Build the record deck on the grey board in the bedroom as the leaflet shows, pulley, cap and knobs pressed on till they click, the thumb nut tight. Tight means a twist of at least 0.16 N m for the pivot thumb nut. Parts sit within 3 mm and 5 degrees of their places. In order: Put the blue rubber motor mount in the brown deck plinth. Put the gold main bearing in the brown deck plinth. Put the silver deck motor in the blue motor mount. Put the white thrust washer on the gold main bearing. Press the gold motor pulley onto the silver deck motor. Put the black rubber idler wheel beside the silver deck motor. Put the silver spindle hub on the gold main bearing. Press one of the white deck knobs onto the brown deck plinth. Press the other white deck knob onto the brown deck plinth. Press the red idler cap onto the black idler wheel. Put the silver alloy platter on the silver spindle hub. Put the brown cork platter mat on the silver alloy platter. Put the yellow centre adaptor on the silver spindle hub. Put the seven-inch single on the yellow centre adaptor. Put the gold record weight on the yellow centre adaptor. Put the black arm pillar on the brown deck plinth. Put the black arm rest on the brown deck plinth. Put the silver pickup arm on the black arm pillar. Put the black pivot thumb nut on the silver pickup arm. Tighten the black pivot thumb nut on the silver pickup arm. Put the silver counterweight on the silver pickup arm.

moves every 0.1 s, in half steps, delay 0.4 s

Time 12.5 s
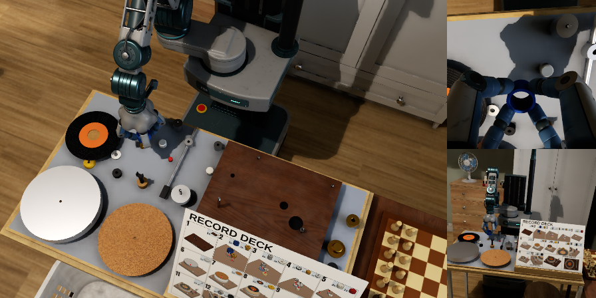C563 R445799416499600500532500405034t500473656i526500656m500526655r473500656e458690472

R597496446500510498500
R597500446500510500500e534518449
R595502446500512500500
R593500446498512500500
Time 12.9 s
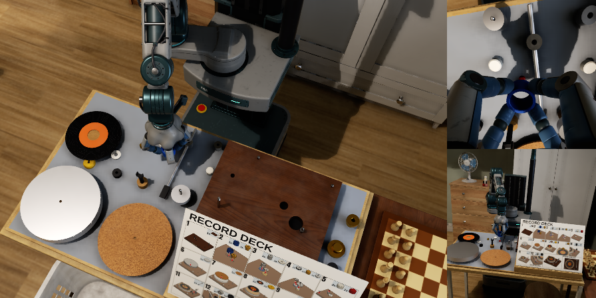C563 R462798405499600500524500403034t500473656i526500656m500526655r473500656e463690463

R594498442498512498500
R594496442500512498500
R592494441500512500500
R592494439498510500500
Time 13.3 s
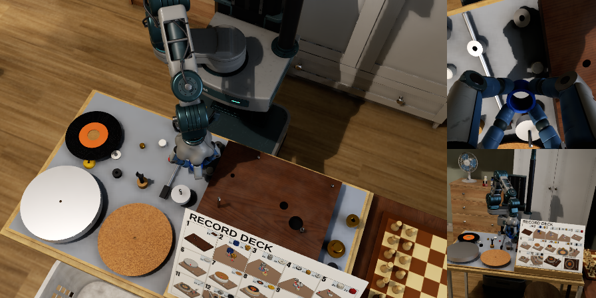C563 R485798392500600501515501401034t500473656i526500656m500526655r473500656e470693451

R594496440498512500500
R596496444498512500500e553534445
R597496448498512500500e554534450
R597494450498510500500
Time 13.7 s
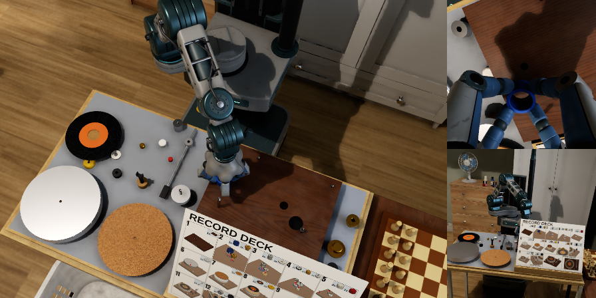C563 R505797379500600501506501400034t500473656i526500656m500526655r473500656e478697438

R595492448498510498500
R593492446500512498500
R587492449498512500500i487500494m499490497
R576498453498508500500
